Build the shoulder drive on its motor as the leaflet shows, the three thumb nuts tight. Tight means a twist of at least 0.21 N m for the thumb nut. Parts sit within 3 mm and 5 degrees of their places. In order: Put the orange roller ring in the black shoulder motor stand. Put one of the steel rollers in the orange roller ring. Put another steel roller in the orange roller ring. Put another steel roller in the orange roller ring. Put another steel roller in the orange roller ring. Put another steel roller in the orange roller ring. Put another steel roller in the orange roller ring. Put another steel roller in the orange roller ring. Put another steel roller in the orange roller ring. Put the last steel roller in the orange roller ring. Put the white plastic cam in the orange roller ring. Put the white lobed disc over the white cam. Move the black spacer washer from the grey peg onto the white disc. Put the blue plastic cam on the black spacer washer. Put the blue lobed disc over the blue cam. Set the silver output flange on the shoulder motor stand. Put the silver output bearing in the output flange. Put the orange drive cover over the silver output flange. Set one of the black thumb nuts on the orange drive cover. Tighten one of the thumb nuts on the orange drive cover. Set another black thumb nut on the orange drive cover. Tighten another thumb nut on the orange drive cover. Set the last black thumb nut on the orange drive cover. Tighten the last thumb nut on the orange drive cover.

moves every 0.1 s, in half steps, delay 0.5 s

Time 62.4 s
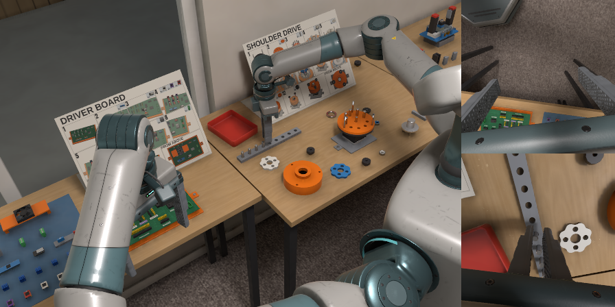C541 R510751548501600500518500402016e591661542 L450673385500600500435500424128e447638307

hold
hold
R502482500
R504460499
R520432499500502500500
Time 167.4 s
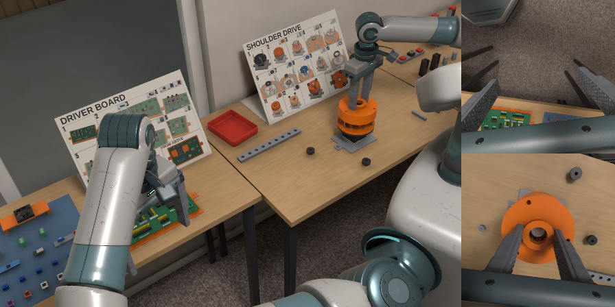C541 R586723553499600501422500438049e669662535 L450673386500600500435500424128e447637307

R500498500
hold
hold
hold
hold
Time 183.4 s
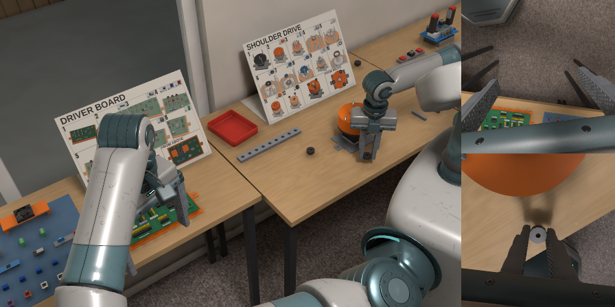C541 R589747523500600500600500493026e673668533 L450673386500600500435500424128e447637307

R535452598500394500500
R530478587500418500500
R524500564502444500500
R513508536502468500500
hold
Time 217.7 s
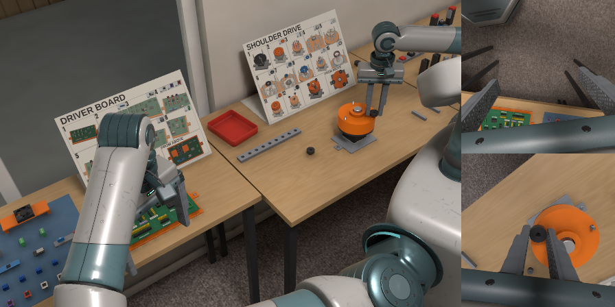C541 R597728547500600500404500529027e680667528 L450673386500600500435500424128e447635306

hold
hold
hold
hold
hold
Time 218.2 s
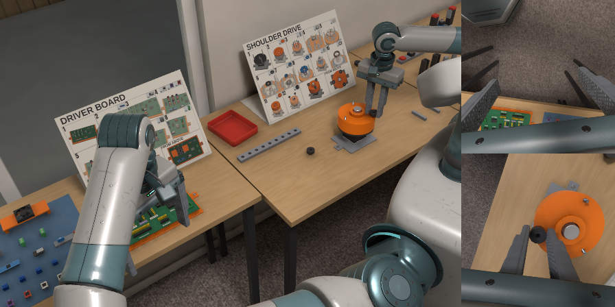C541 R597728547500600500427500569027e680667528 L450673386500600500435500424128e447635306

R502498500500500500510
R502498500500500500506
hold
hold
R497492497500498500500
R489476497500492500500
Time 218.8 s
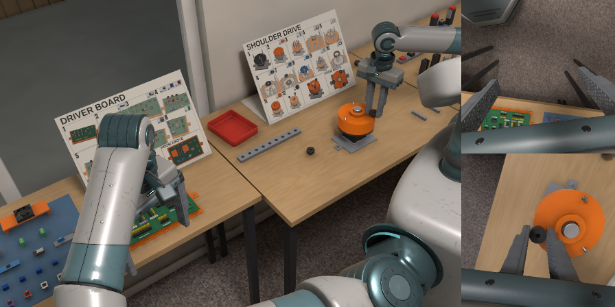C541 R597728546500600500428500570036e680667528 L450673386500600500435500424128e447635306

R465466492500470500500e461528524
R433466486500438500500e423558540
R405472483500406502500e395576549
R392486480502382500500e377580552
R394496479502370500507e384554546
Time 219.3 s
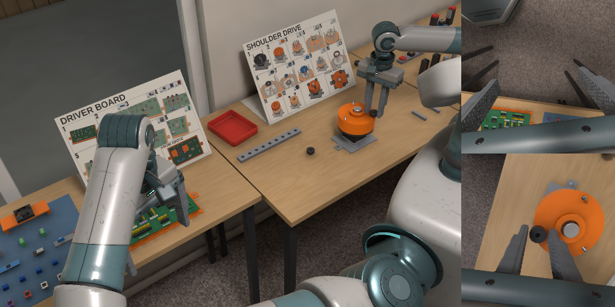C541 R597727547500600500427500569033e679667528 L450673386500600500435500424128e447635306

R398502480502364500500e395522541
R406508480502362500500e405502534
R411518481500362500500e412498528
R419532483500362500500e425508521
R428550485500362500500
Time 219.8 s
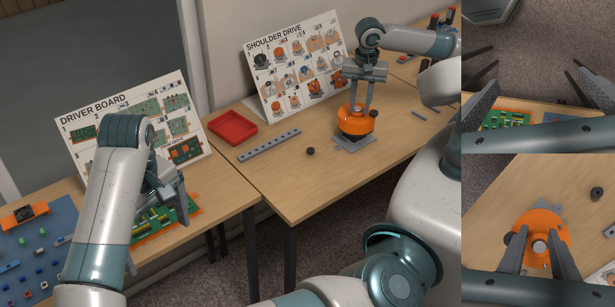C541 R580723544500600500401500516040e662679537 L450673386500600499435500424128e447635306

R437564487500362500500
R441576488502360500500
R443584487502364500500
R441590488500368500500
R444586489500386500500
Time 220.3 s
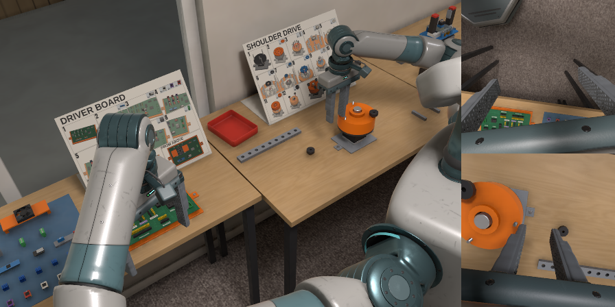C541 R563728541500600500428500430040e645681542 L450673386500600500435500424128e447636306

R452572491500412502500
R467550492500444502500
R482526494
hold
hold
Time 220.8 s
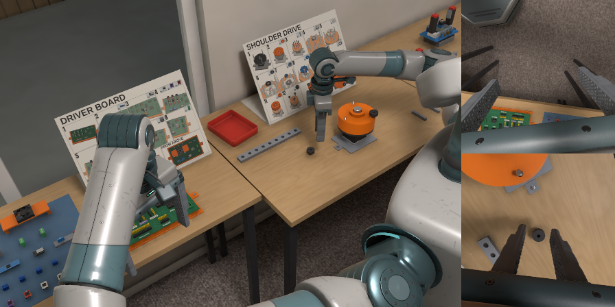C541 R551744539501600500510499401040e635689543 L450673386500600500435500424128e447636306

hold
hold
hold
R502498500
R504498499
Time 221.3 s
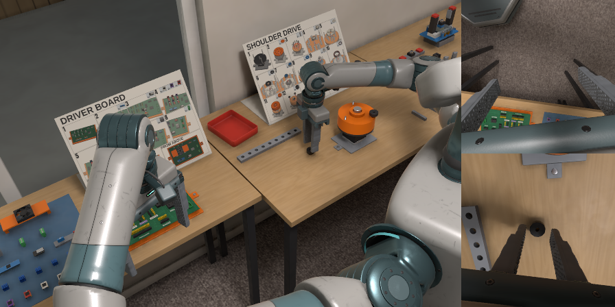C541 R547751538500600500534500406040e631692542 L450673386500600500435500424128e447636306

hold
hold
R502498500
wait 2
R502502500500458500500
R500506502502418500500
R500510502502384500500
R500510502500372500500
R502514500500374500500e499488502
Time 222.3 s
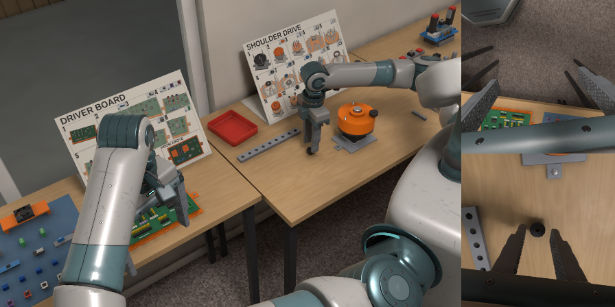C541 R547751538500600500534500406040e631692542 L450673386500600500435500424128e447636306

R502516500500382500500
R501520498500416500500
R502520500500452500500
R502516500
R502508500500494500460
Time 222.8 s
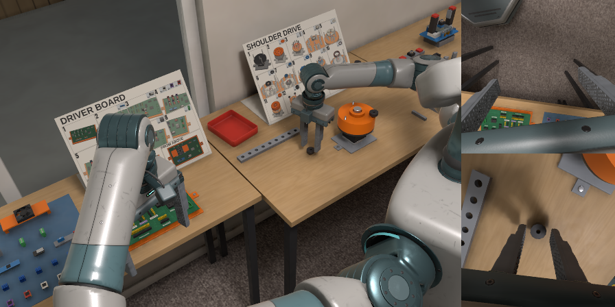C541 R547753538500600500585500448040e632691542 L450673386500600500435500424128e447636306

hold
R501500498
hold
hold
hold
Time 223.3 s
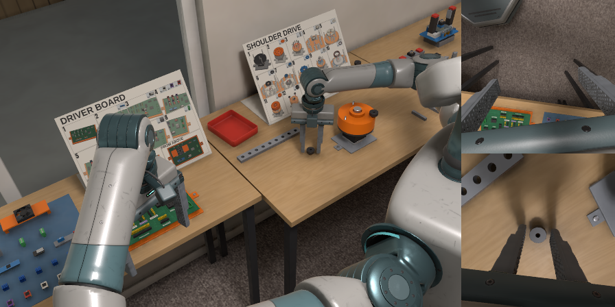C541 R547757538500600500598500483035e632690542 L450673386500600500435500424128e447635306

hold
R504480499500498500500
R509456502500490500500
R527420508500460500500
R547396513500424500500
R564388517500392500500
R573390519500372500500
R577394520500362498500
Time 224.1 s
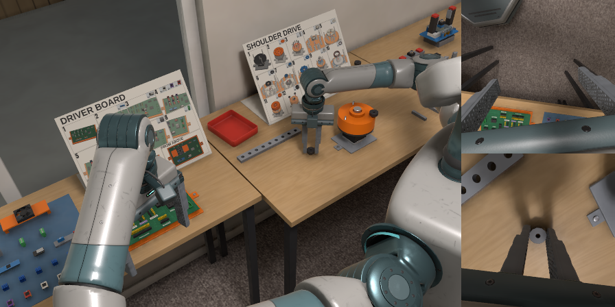C541 R547755538500600500599500484026e632690543 L450673386500600500435500424128e447635306

R579400519500360498500
R582414521500372498500
R583436520500390498500
R572468517500418498500
R555494513500444498500
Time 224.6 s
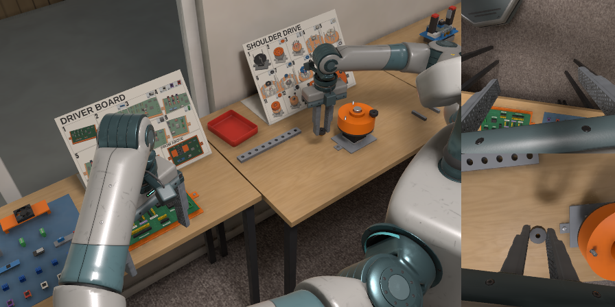C541 R558735542499600500587500549026e643679543 L450673386500600500435500424128e447635306

R533506508500468500500
hold
R506502500
hold
hold
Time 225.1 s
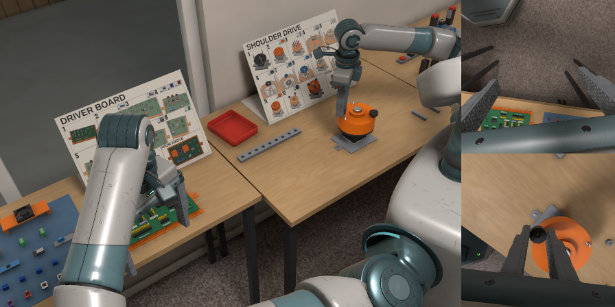C541 R573723545500600500534500594026e656672540 L450673386500600500435500424128e447635306

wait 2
R501500498
R501504498
R501508498
R501512498
R502512500
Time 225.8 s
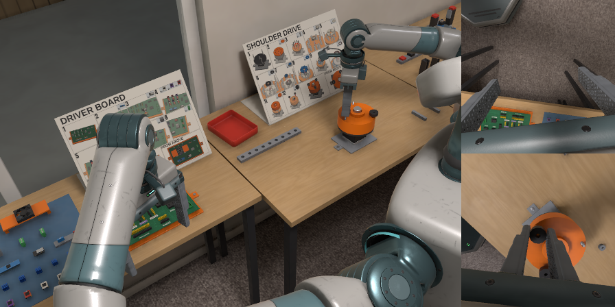C541 R575724546500600500528500596026e658672539 L450673386500600500435500424128e447635306

R500512500
R500510500
R500508498
R501504498
hold
hold
